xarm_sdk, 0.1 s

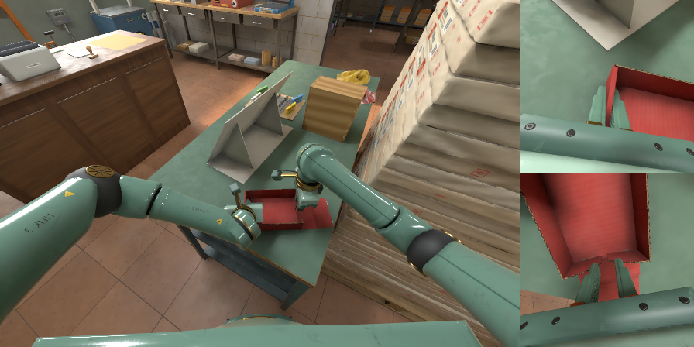R 444 -138 57, 5 1 -100, 100 2 5, 23. L 470 37 24, 75 0 -67, 1 -100 0, 6. Base. Head -2 50. Camera 126 -2 591, 64 -2 -77, -3 -100 0
right.set_servo_cartesian([443.5, -138.0, 56.6, 177.2, -0.6, 91.1])
right.set_gripper_position(180)
left.set_servo_cartesian([470.1, 37.1, 24.1, 179.8, -48.2, 0.6])
left.set_gripper_position(50)
base.move(0.0, 0.0, 0.0)
head.move(-1.8, 50.1)

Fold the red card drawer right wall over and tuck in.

right.set_servo_cartesian([443.1, -139.2, 48.9, 177.9, -0.3, 91.1])
right.set_gripper_position(193)
left.set_servo_cartesian([471.3, 38.0, 8.8, 179.8, -47.8, 1.1])
left.set_gripper_position(53)
